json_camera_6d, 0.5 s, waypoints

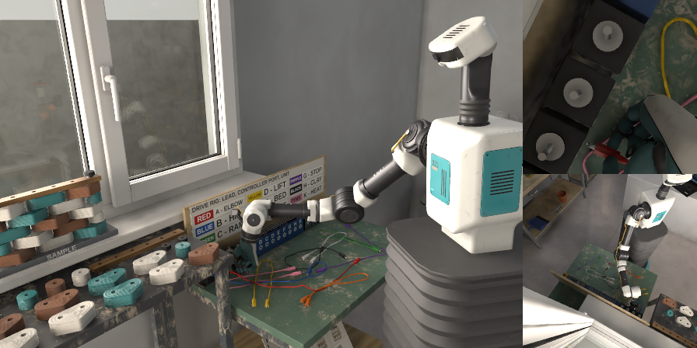R -108 336 1438, -65 74 -17, 47 57 68, 1, tips 15 35 105, 18 57 108, 6 45 62, -10 43 56, -22 42 51. Base. Camera 783, -4 -95 -30
{"arm": {"position": [-0.108, 0.336, 1.438], "rotation": [-0.598, -0.363, 0.715, 0.467, 0.567, 0.678], "gripper": 0.001, "thumb": [0.015, 0.035, 0.105], "index": [0.018, 0.057, 0.108], "middle": [0.006, 0.045, 0.062], "ring": [-0.010, 0.043, 0.056], "little": [-0.022, 0.042, 0.051]}, "base": [0.000, 0.000, 0.000]}

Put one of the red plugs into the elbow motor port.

{"arm": {"position": [-0.113, 0.334, 1.443], "rotation": [-0.596, -0.365, 0.715, 0.467, 0.567, 0.679], "gripper": 0.000, "thumb": [0.017, 0.044, 0.100], "index": [0.021, 0.046, 0.101], "middle": [0.006, 0.045, 0.061], "ring": [-0.010, 0.044, 0.056], "little": [-0.022, 0.042, 0.051]}, "base": [0.000, 0.000, 0.000]}
